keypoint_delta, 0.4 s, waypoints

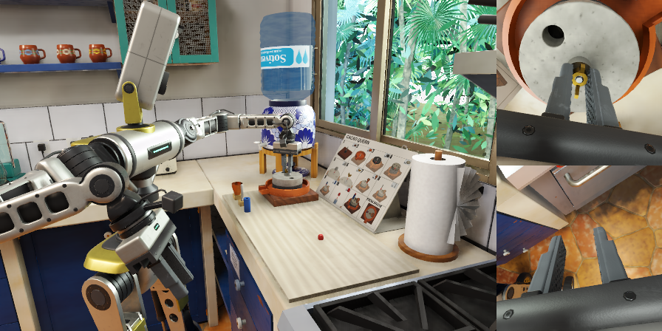R -123 335 483, 50 87 -3, -5 0 -100, 31. L 153 397 1356, 0 100 0, -86 0 51, 15. Base. Camera 531, -1 27 96, 100 4 0

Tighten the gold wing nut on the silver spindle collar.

L500500500474500517526500483 B500500500
